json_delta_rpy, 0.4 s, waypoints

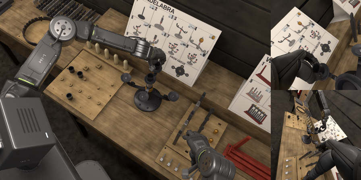R 471 -225 324, 0 0 -100, 44 90 0, 81, tips 13 -10 103, 18 89 104, 3 89 105, -11 90 102, -24 88 86. L 656 164 204, -2 1 -100, -100 3 2, 22, tips 13 -22 104, 20 -56 105, 4 -56 104, -8 -34 49, -18 -34 44. Base. Camera 188 -290 1190, 28 37 -89, 80 -59 1

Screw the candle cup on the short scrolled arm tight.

{"right": {"position": {"x": 0.2, "y": -0.2, "z": 0.0}}, "left": {"position": {"x": 1.1, "y": 0.7, "z": -0.5}, "rotation": {"roll": -1.1, "pitch": -0.6, "yaw": -51.7}, "grip": 0.08, "thumb": {"thumb_x": 2.0, "thumb_y": -25.0, "thumb_z": -9.0}, "index": {"index_x": -1.8, "index_y": 13.5, "index_z": -4.2}, "middle": {"middle_x": 0.0, "middle_y": 11.0, "middle_z": -4.0}, "ring": {"ring_x": 0.0, "ring_y": -0.7, "ring_z": -0.7}, "little": {"little_x": 0.3, "little_y": -0.2, "little_z": -0.3}}}
